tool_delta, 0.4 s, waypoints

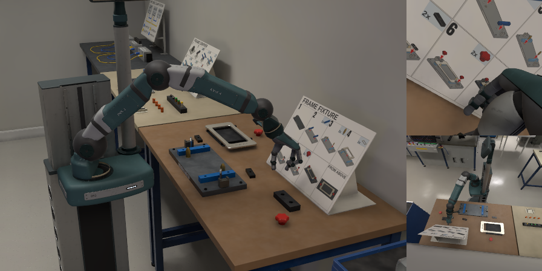R 282 721 1475, -9 99 -8, 99 10 10, 30, tips 19 10 125, 21 57 126, 5 54 95. Base. Camera 807, 0 38 93, 100 0 0

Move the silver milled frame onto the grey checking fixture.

R500500500500500500504t500500500i500500500m500509508 B448499521
